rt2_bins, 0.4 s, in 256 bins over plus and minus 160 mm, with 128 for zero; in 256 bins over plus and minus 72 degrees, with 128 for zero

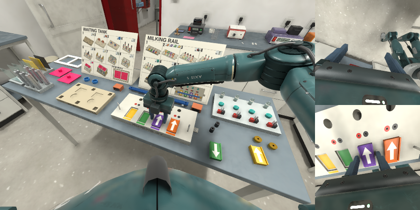R 446 -5 51, 0 0 -100, -37 -93 0, 49. L 217 471 206, 0 0 -100, -19 -98 0, 110. Base. Head 0 45. Camera 111 0 474, 70 0 -71, 0 -100 0

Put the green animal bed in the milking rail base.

0 114 104 167 128 128 129 129 128 128 128 128 128 128 0 128 128 128 128 128
